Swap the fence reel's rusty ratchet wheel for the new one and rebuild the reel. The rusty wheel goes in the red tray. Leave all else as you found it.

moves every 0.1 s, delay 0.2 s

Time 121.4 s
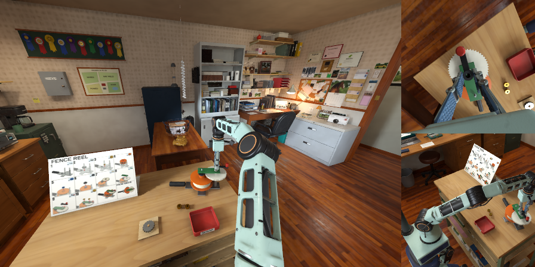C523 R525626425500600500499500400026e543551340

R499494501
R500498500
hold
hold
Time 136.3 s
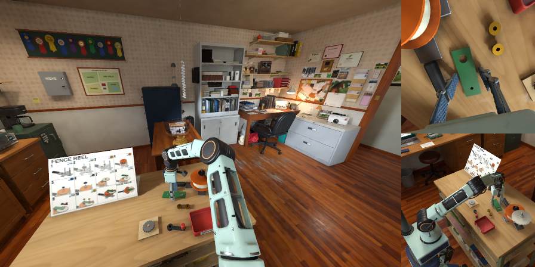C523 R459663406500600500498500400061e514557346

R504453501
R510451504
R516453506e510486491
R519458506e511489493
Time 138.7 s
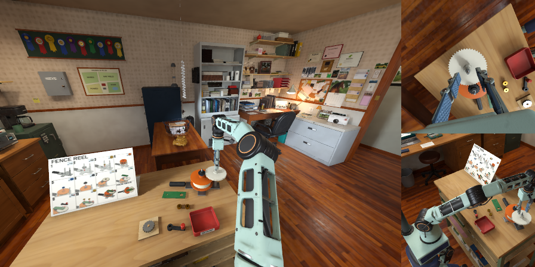C523 R524625425500600499499499400046e542551340

hold
R500504501
R500509501
R500514500
R501516500
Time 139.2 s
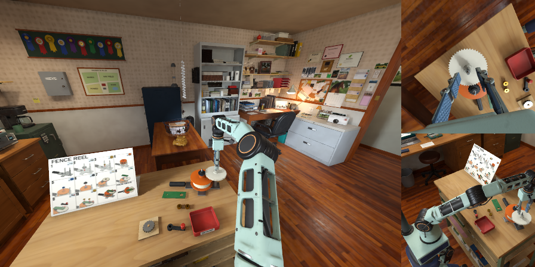C523 R524626426500600500499500400046e542551340

R500518500
R499519500
R499514500
R500508500
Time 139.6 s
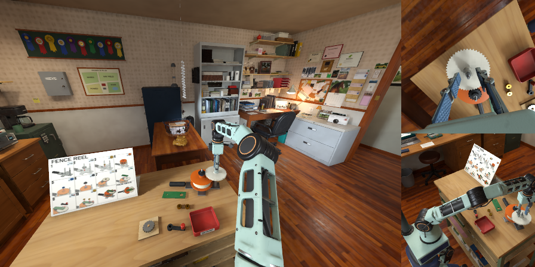C523 R524633425500600500499500400046e543553340

R501503500501500500500
hold
hold
hold
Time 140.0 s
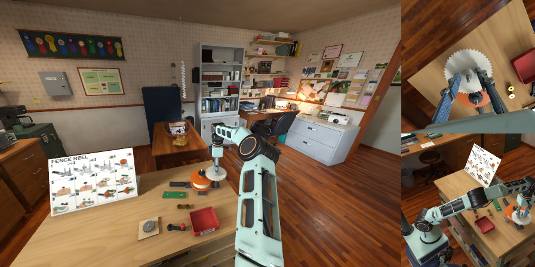C523 R524636426500600500499500400046e544553341

R499500500500500500473
hold
R500500500
hold
hold
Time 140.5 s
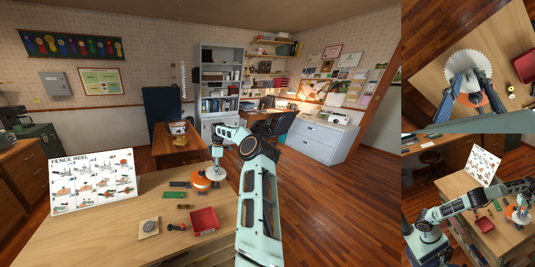C523 R524636425500600500499500400034e544553341

hold
hold
hold
R500498500
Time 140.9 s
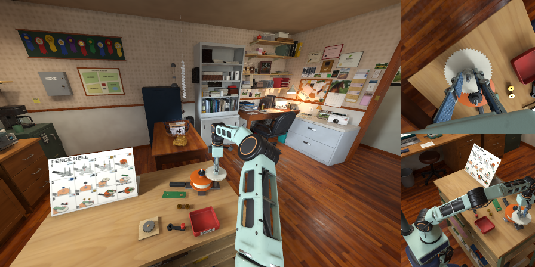C523 R524636425500600500499500400031e544553341

R500496500
R500494501
R500494501
R501495501
R501495501
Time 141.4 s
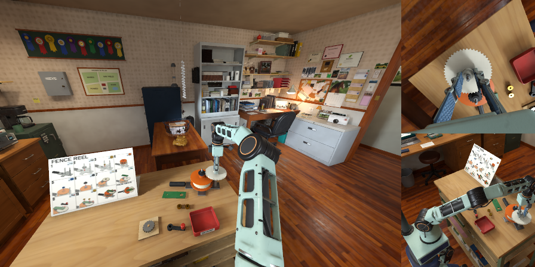C523 R524635425500600500499500400031e544553341

hold
hold
hold
R501496501
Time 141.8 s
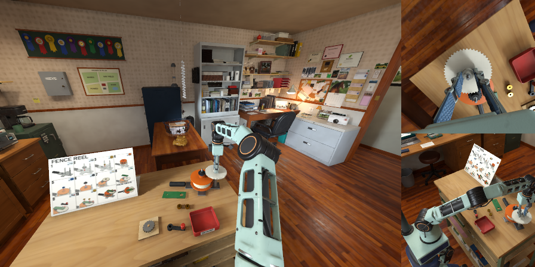C523 R524633425500600500499500400031e544552340

R501491501
R501485501
R500483501
R501482501
R501481501
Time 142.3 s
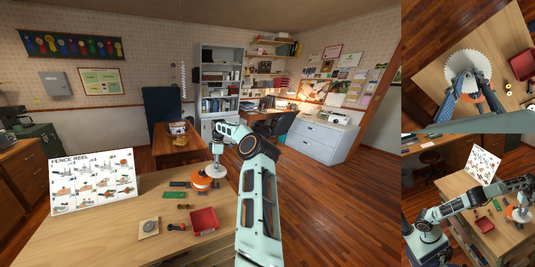C523 R524630425500600500499500400031e543552340

R501482501
R499486500
R499491500
R500494500
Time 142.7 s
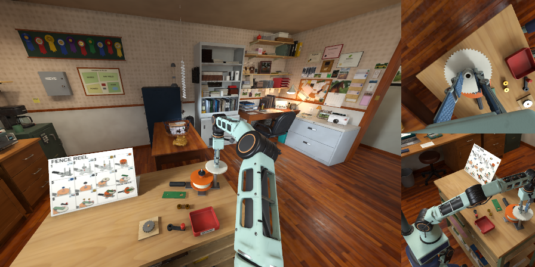C523 R525622426500600500499500400031e541550339

R500496500
hold
hold
hold
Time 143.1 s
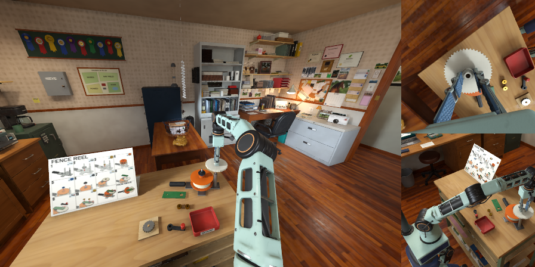C523 R524620426500600500499500400031e541549339

R503497491e508495493
R507494481e514485484
R512494469e519474473
R514498459e521468465
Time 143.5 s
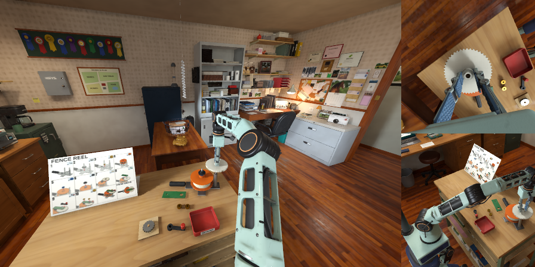C523 R526618422500600501499501400031e544546335

R516504454
R517508452
R515512455
R513515460
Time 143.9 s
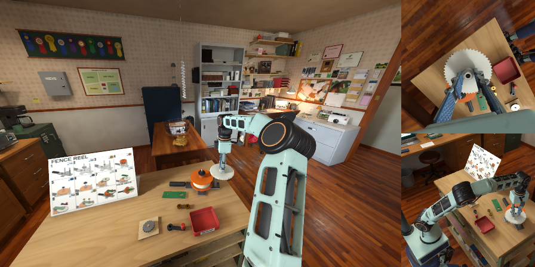C523 R532619406500600501499501400031e551535323

R510519470
R507523480
R505533487e509505502
R504541491
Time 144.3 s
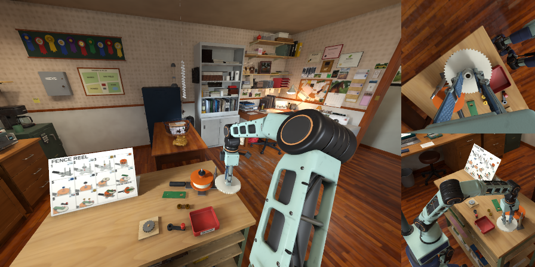C523 R537627391500600501499501400031e554527310

R502546494
R500546496
R500540498
R501531500
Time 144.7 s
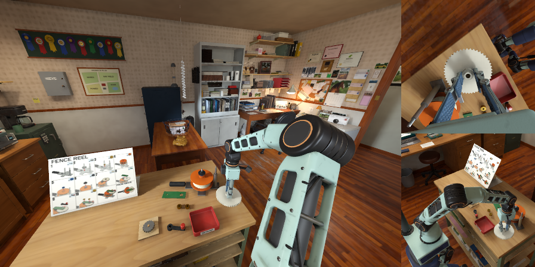C523 R538645387500600500499500400031e557531312

R501521501
R501514500
R500507500
hold
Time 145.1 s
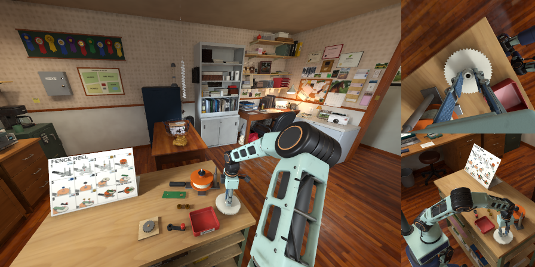C523 R538658387500600500499500400031e559536318

hold
hold
R500501500
R500503500
R500505500
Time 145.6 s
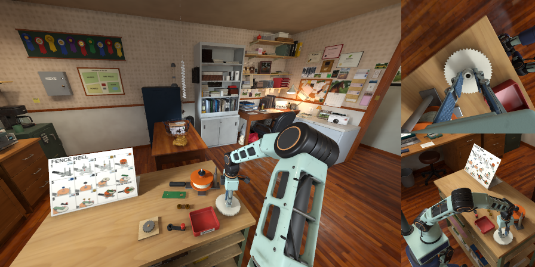C523 R538659387500600500499500400031e559537319

R500506500
R500504500
R500502500
hold
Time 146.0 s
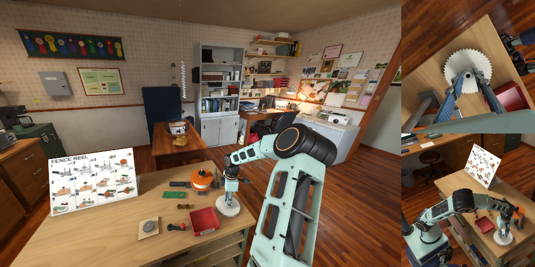C523 R538662387500600500499500400031e559538320

hold
hold
R500501500
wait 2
R500502500500500500516
R500501500
hold
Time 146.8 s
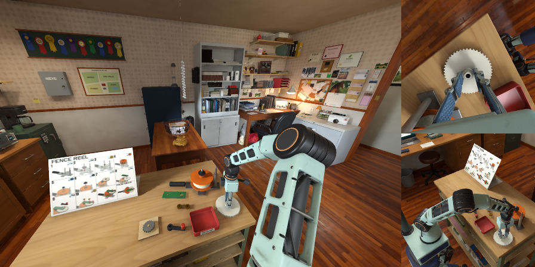C523 R538662387500600500499500400031e560538321

hold
hold
hold
hold
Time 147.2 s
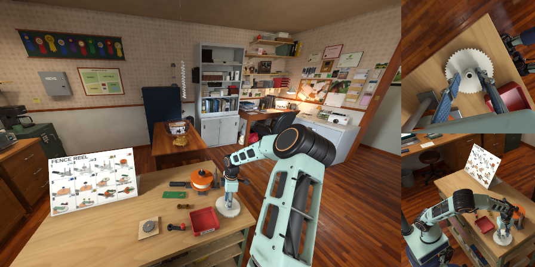C523 R538662387500600500499500400047e559538321

hold
R500489500e502497495
R500477500
R500464501
R497455503
R490451509
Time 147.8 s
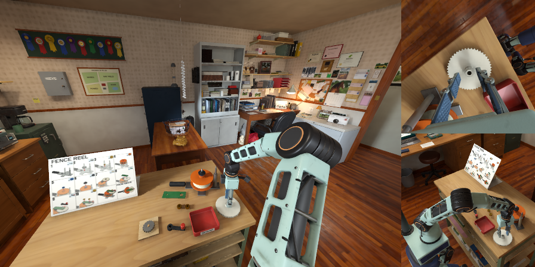C523 R538653387500600501499501400047e559534316

R483451515
R476457519
R474464521499500500504
R472474525e489508519
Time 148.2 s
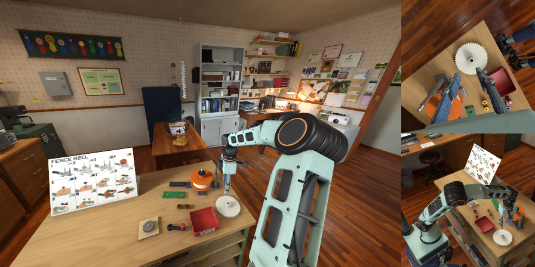C523 R533635392500600501499501400047e555530313

R472482529e489514525
R470487535e484519531
R468490539e479524535
R466493541
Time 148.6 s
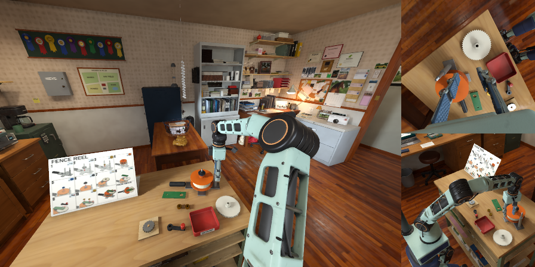C523 R521624403500600500499500400051e549532320

R468497539501500500508
R474505532
R480513524501500500511
R487515517
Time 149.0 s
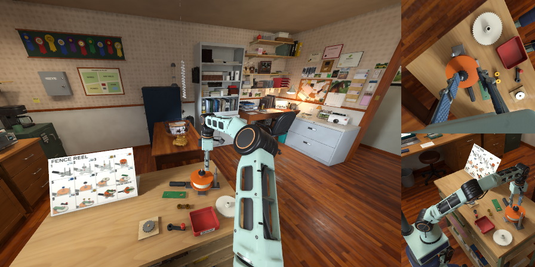C523 R506622421500600499499499400057e536547338

R491513511
R496507506
hold
hold
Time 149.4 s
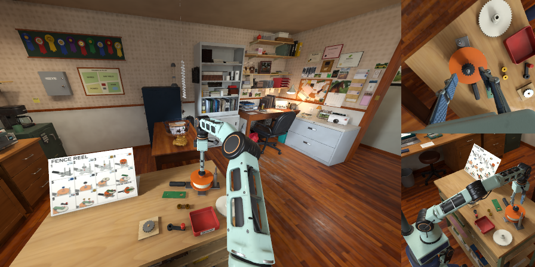C523 R502627426500600500499500400062e531553343

hold
hold
R500503500500500500496
R500507499500500500489
R500511499
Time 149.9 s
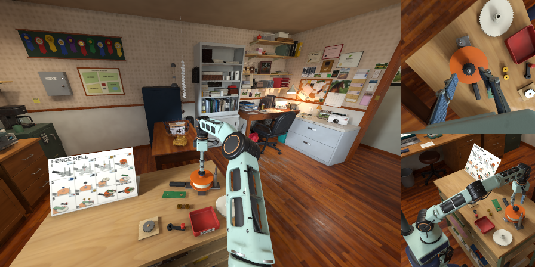C523 R502627426500600500499500400062e531553343

R499513499500500500493
R500515499
R500515499500500500496
R500511500
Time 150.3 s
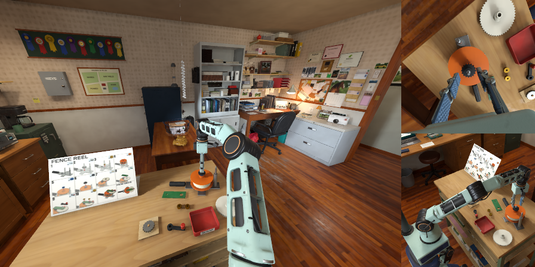C523 R502631426500600500499500400045e532553344

R500506500
hold
R500501500
hold
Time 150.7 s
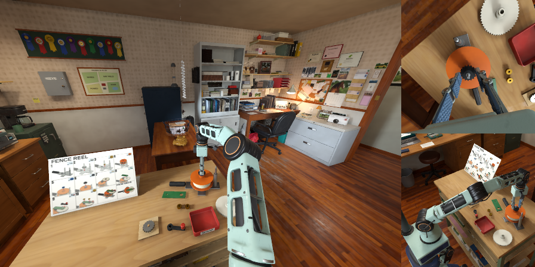C523 R502636426500600500499500400041e533554344

hold
R500500500500500500472
hold
hold
hold
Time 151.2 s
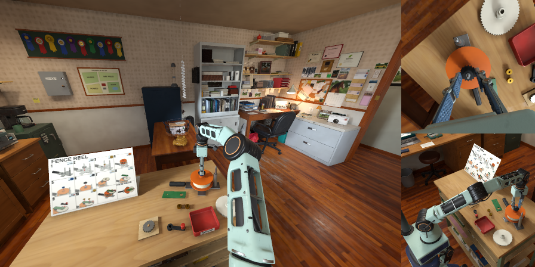C523 R502636426500600500499500400029e533554344

hold
hold
hold
hold
